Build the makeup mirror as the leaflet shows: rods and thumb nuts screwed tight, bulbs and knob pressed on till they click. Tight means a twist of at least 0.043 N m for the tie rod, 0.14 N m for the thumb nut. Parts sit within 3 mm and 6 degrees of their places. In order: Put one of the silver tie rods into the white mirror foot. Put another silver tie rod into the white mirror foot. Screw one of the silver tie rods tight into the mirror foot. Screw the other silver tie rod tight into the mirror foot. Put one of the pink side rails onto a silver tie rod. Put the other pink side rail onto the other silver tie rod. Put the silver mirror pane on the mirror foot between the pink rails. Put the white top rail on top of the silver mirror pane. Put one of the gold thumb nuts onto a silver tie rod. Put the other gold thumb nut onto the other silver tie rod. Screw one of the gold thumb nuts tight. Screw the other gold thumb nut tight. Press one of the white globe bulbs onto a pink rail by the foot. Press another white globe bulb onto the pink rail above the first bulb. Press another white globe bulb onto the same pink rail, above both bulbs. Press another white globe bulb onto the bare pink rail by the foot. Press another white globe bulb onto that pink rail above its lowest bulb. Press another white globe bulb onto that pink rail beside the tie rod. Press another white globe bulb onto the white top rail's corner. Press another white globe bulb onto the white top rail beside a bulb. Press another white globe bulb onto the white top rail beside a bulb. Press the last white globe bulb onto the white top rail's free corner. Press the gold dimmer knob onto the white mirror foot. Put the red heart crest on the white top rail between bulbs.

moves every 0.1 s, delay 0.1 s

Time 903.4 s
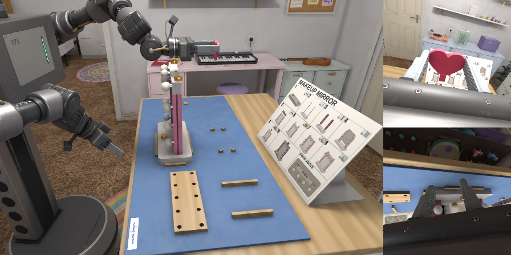C529 R433627439547581536440499580044e396561352 L518545475599499512512500401061e429516516

B446500500
B453500499
B464500500
B475500500
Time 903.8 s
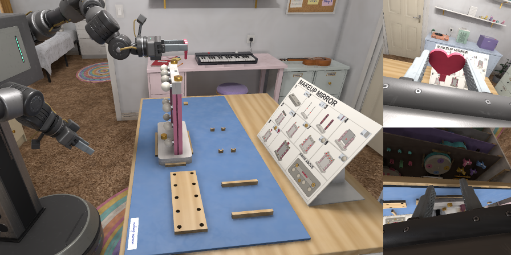C529 R408627441547580536440499580044e372561354 L493544477599499511511500401061e405516518

B488500500
hold
hold
hold
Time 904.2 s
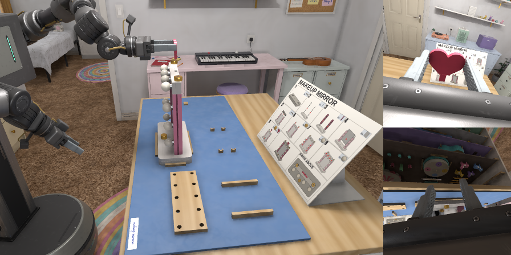C529 R402627441547581536440499580044e365561354 L487544477599499511511500401061e399516518

hold
hold
hold
hold
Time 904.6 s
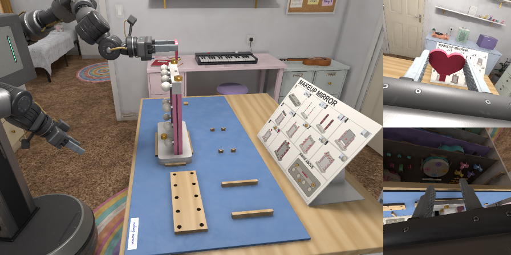C529 R402627442547581536440499580044e365561355 L488545477599499511511500401061e399516519

L504509500e502498505
L503515502e505504508
L502518502e505506507
L503517501
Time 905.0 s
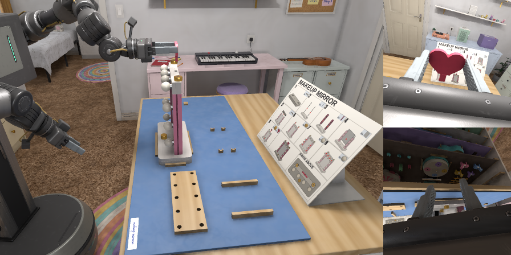C529 R402627442547581536440499580044e366561355 L488547478599500512512500401061e400519520

L503516500
L503514499
L503510499e502501503
hold
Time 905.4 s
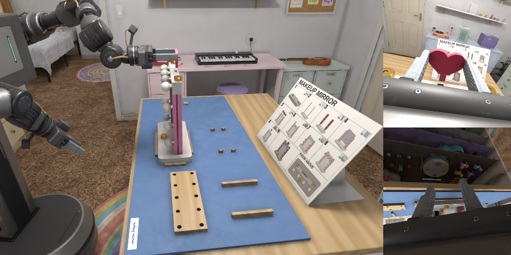C529 R402627442547581536440499580044e366561355 L488553478599499511511500401061e401522520

hold
L504502500
hold
L503503500
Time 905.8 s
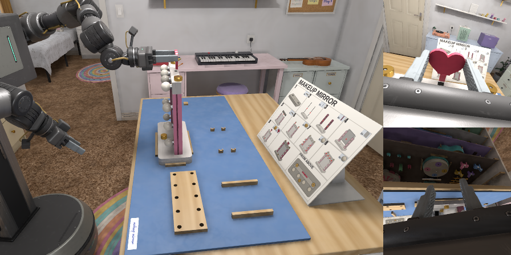C529 R402627442547581536440499580044e366561355 L488554478599499511511500401061e402523521

L502506500
L502508500
L503509500
L503508500
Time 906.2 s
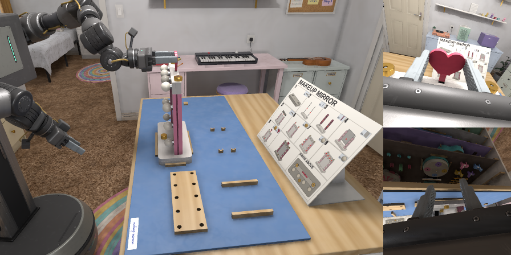C529 R402627442547581536440499580044e366561355 L487555478599499511511500401061e402524521

L503508500
L504509500
L505509500
L505509500
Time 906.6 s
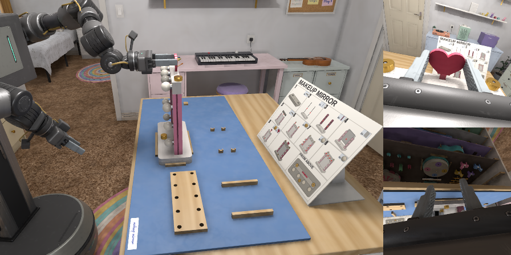C529 R402627442547581536440499580044e366561355 L487557478599500511511500401061e402525521

L505509500
L505509500e504504505
L505509500e504504507
L505508500e503502507
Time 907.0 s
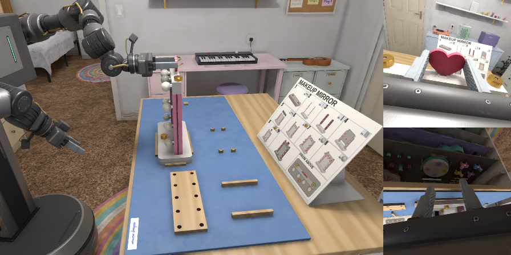C529 R402627441547581536440499580044e366561355 L487560478599500512512500401061e403527521

L504503500e499494502
Le499494500
hold
hold
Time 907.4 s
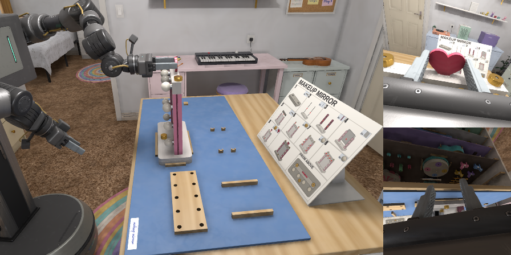C529 R402627441547581536440499580044e366561355 L487560478599499511511500401061e403528522

hold
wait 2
L505503499e504502509
Le509510519
Le511515525
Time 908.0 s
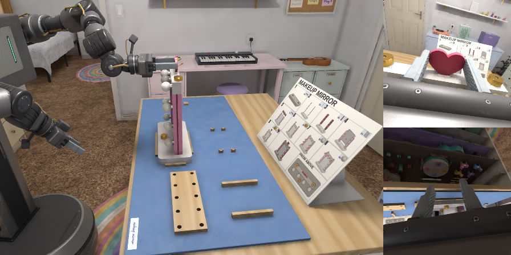C529 R402627441547581536440499580044e366561355 L487560478599500512512500401061e404529522

L505504500e512518526
Le511519526
L504503500e510519526
Le508518525
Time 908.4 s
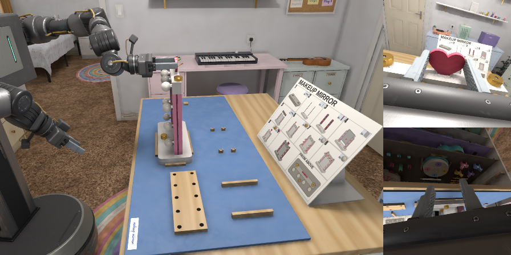C529 R402627442547581536440499580044e366561355 L487560478599499512512500401061e408536531

L503503500e506516523
Le505515522
L503502500e505514521
Le504513520
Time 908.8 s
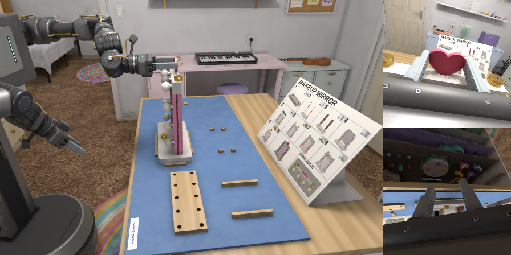C529 R402627442547581536440499580044e366561355 L487560478599500512512500401061e410542538

L503502500500500500524e504511517
L502503500
hold
L501502498
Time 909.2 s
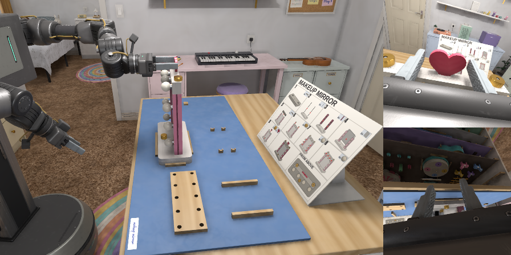C529 R402627442547581536440499580044e366561355 L487560479599500512512500401083e411547542

L499502498
L491500497
L480498497
L469493502
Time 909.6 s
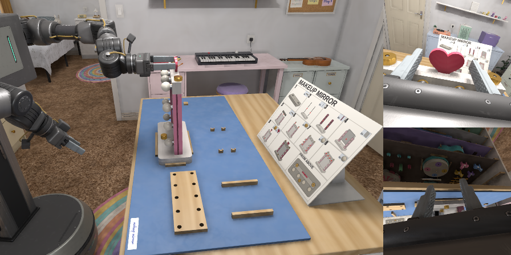C529 R402627442547581536440499580044e366561355 L484559478599500512512500401085e411547543

L463489508
L462486516
L464486522
L471488522
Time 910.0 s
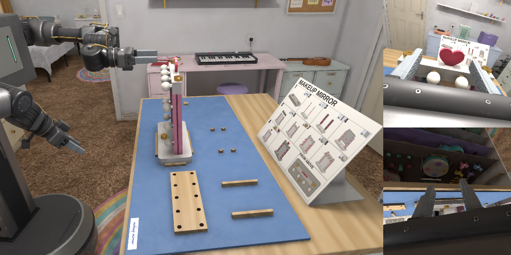C529 R402627442547581536440499580044e366561355 L468554482599500511511500401085e411553550

L478491517e499511517
L489496509e499505509
L497500503
hold
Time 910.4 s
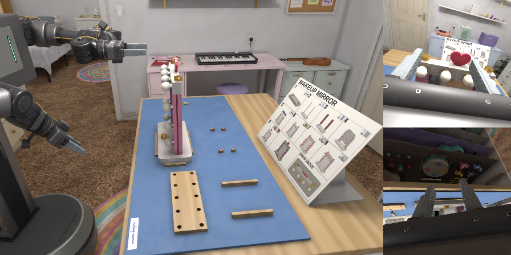C529 R402627442547581536440499580044e366561355 L460550488599500512512500401085e411558557

hold
hold
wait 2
L501502498
hold
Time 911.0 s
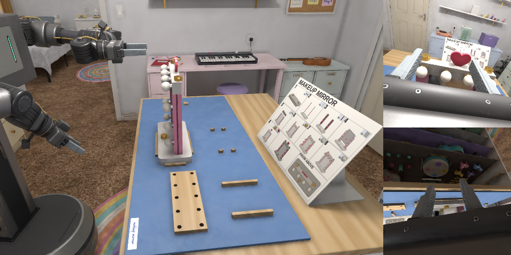C529 R402627442547581536440499580044e366561355 L460550488599500512512500401085e411558557

L501502498
hold
hold
hold
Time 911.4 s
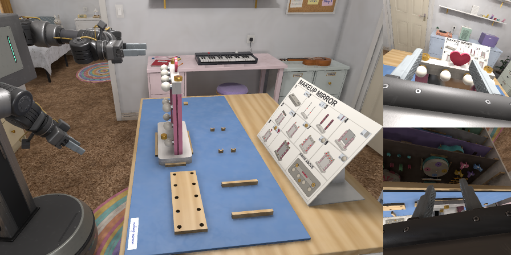C529 R402627442547581536440499580044e366561355 L459550487599500512512500401085e411558557

hold
hold
hold
hold
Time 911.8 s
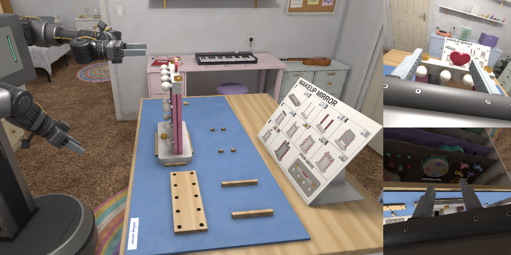C529 R402627442547581536440499580044e366561355 L459550487599500512512500401085e411558557

done
